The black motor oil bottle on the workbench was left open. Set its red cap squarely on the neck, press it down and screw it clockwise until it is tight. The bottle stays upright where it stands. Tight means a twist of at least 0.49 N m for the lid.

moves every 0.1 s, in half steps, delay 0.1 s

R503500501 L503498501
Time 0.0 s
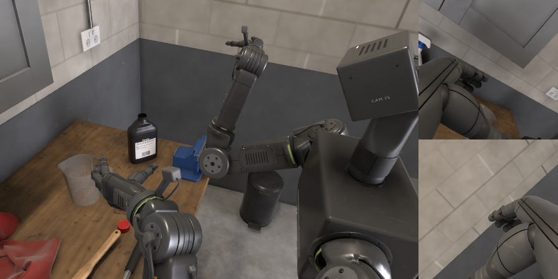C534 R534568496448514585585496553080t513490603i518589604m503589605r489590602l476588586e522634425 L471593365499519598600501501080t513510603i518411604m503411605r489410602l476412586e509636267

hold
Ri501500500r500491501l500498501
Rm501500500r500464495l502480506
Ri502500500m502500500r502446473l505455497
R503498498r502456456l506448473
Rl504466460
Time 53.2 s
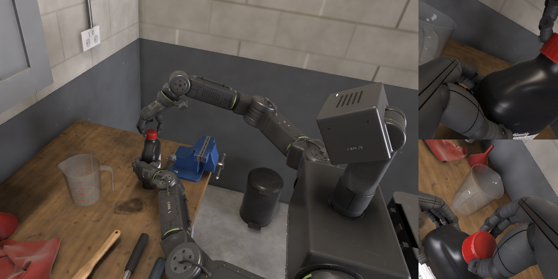C534 R465646470500600500406500465031t513517605i521561605m506561605r491536547l482535543e558621479 L465671462502534594600500498050t513494606i517431605m503431605r489434602l477433592e508653348

R501498495500528500500
R501498495500538500500
R501496495500542500500
R502496496500544500500t508535487i497482495
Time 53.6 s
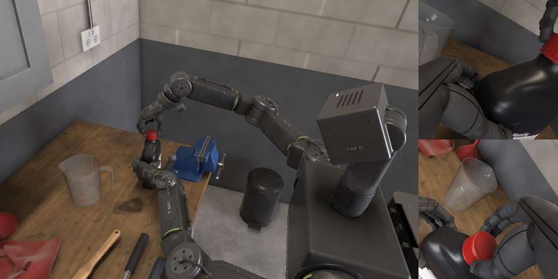C534 R466646470500600500401500483031t509516604i520560605m507561605r491536547l482535543e560621479 L465671462502534594600500498050t513494606i517431605m503431605r489434602l477433592e508653348

R501496497500544500500
R501496497501542502500t513535486
R501496497501536502500
R502496496501524502500t516535486
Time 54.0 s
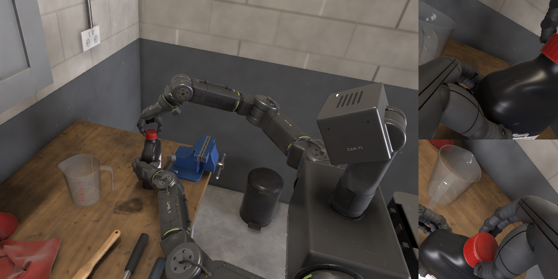C534 R465646470500600500400500507031t506516604i520559605m508561605r491536547l482535543e561620480 L465671462503534594600500497050t512494606i517431605m503430605r489434602l477433592e508652348

R502496496500514500500
Rt518536486m497484494
hold
Rt520536485m497483494
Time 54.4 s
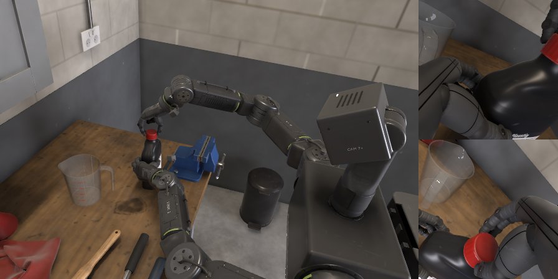C534 R466646470500600500401500512031t506516604i520559605m507561605r491536547l482535543e561620480 L465671462503534594600500497050t512494606i517431605m503430605r489434602l477433592e508652348

R501496497500504500500t520539483i497483494m498482493
R501496497500512500500t520541481i496481493m498481492
R501496497500524500500
R501494497500530500500
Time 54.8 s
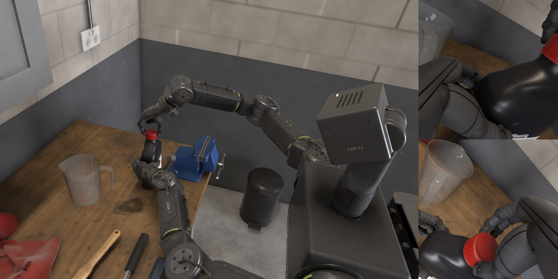C534 R465646470500600500401500516031t510516604i519559605m505561605r491536547l482535543e561620479 L466671462503534594600500497050t512493606i518431605m503431605r489434602l477433592e508652348

R501494497500530500500i498482494
hold
R502494499503512501500
hold
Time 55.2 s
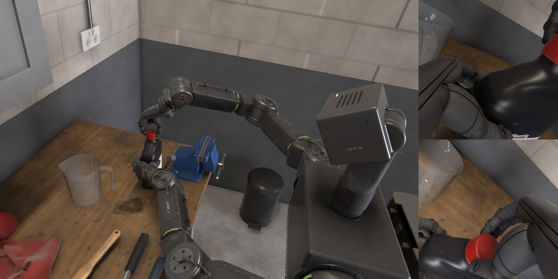C534 R465646469500600500404500527030t512516604i519558605m505561605r491536547l482535543e560620479 L465671462503534594600500496050t512493606i518430605m503430605r489433602l477433592e508652348

hold
hold
R502494499500494500500
R502494499500484500500e502494499
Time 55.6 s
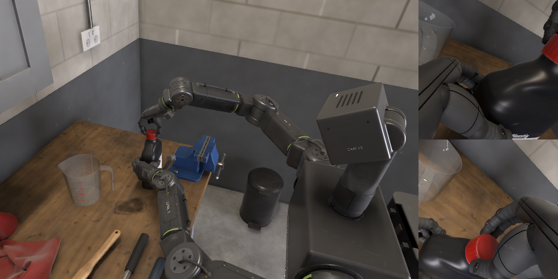C534 R465646469500600500404500527030t512516604i519558605m505561605r491536547l482535543e560620479 L466671462504534594600500496050t512493606i518430605m503431605r489433602l477433592e508652348

R504492500500476500500
R504498500501474502500t512532488i499487496m500485495 Lt503479498i500515498m500507499r500503500
R504498500501482502500t503511498i500495499m500495499 Lt501493500i500505500m500502500r500501500
Rt497499500i500499500m500501500 Lt500501500i500499500m500499500r500499500l500499500
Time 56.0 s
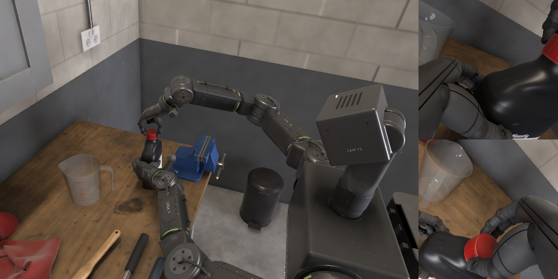C534 R466646470500600500401500512031t516516604i519559605m505561605r491536547l482535543e561620480 L466671462503534594600500497051t512494606i518430605m503431605r489433602l477433592e508653347

Rt496499500i499501500m500502500 Li500498500m500498500r500498500l500498500
Rt497499500i499501500m500502500 Lt500501501i500498500m500498500r500498500l500497500
Rt499499500i499502500m500503500 Lt500501501i500497500m500497500r500497500l500497500
Rt499495499i500506500m500505500r500499501l500500501 Lt500506499i500493500m500493500r500493500l500494500
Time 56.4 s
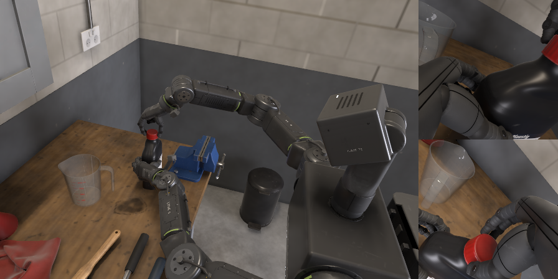C534 R466646470500600500401500511037t513513605i518561605m505563605r491536547l482535543e561620480 L466671462502534594600500497057t512497606i518428606m503428605r489431602l477430592e508653348

Rt499490499i501512500m500510500r500499504l501498502 Lt501511497i500485499m500484500r500486500l500488497
Rt500489499i501513500m500512500r500499503l500498504 Lt501511497r500485500l500487495
Rt500494500i501508500m500508500r500498503l500499503
Rm500503500r500499504l500500502 Lt500504499r500493500l499494497
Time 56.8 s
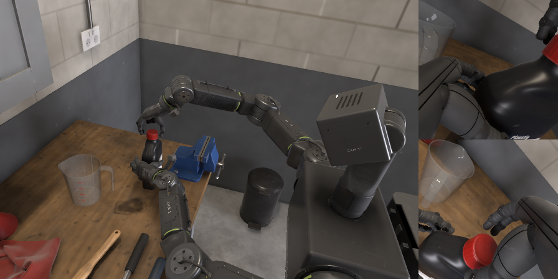C534 R466646470500600500401500511059t512503604i519574605m505575605r492535551l482533546e561620480 L466671462502534594600500498080t513508604i518413605m503413605r489416602l478418589e508653348

Rt500501501r500499504l501500501
Rr500501503l501500501 Ll499496498
Rt500501500r500500502l500500501 Lt500499500
Rl500500501
Rl500500501
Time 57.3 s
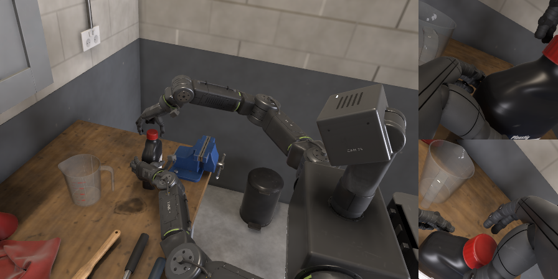C534 R466646470500600500401500511058t512504604i519574605m505575605r492534555l482533550e561620480 L466671462502534594600500498080t512508603i518413605m503412605r489412602l477414587e508653348

Rl500500501
Rl500500501
Rl500500502
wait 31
R501498497500498500500 L503496494
R503498501500496500500 L502492476e482494478
R502500503500492500500 L502486452e464492454
L504480431e453494428
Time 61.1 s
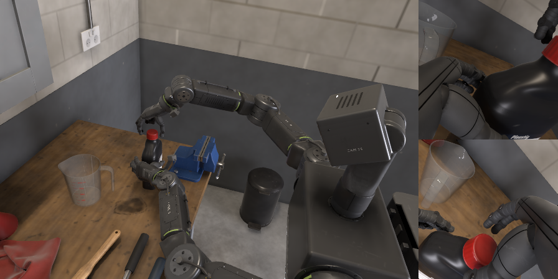C534 R466646470500600500400500510058t512504604i519574605m505575605r492534555l482533550e561619480 L466670460502534594600500498080t512508603i518413605m503412605r489412602l477414587e505652344

L506476418e454498416
L511470408e460508407
L516462403e467510403
L519458406e472504408
